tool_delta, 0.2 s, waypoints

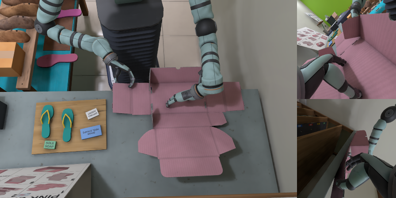R -74 962 409, 4 33 -94, 99 -12 0, 40, tips 14 13 104, 18 66 105, 3 65 106. L 169 967 337, -2 100 -1, 97 2 25, 81, tips 14 7 102, 18 -89 104, 4 -89 105. Base. Camera 981, 3 94 34, 100 -4 0

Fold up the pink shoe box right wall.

R481512498499501438499t499500501i500500500m500500500 L501502508497501500500t501500500i500499500m500503501 B499500500
